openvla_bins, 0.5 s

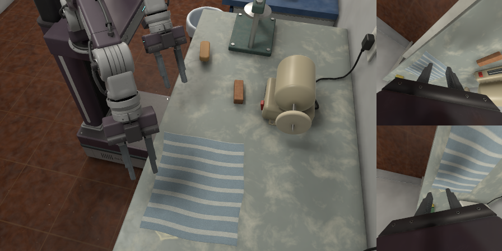R -106 104 719, 15 88 46, 95 -26 18, 41. L -37 -129 890, 24 91 35, 91 -34 24, 41. Camera 772, 0 -59 -81

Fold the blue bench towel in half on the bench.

126 186 131 97 165 168 79 114 193 125 90 166 161 79
